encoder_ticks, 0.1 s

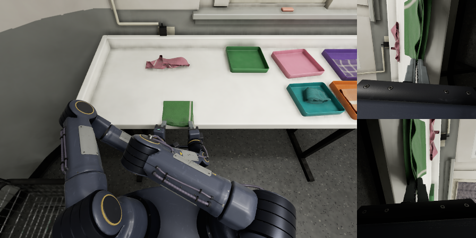R joints -61 105 -41 117 36 -70 -51, 502 -59 16, 97 10 -24, 24 3 97, 3. L joints 24 85 24 119 -13 -86 -141, 504 75 16, 94 -15 -30, -30 5 -95, 3. Torso joints 598. Base. Head 0 56. Camera 44 2 749, 56 0 -83, 0 -100 0
1349,3241,1585,3375,2461,1252,1472,3,2325,3019,2316,3404,1897,1071,442,3,598,0,0,2048,2049,2686

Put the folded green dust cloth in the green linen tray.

1347,3242,1588,3379,2462,1250,1473,2,2324,3020,2315,3408,1899,1069,441,1,597,0,0,2048,2048,2686
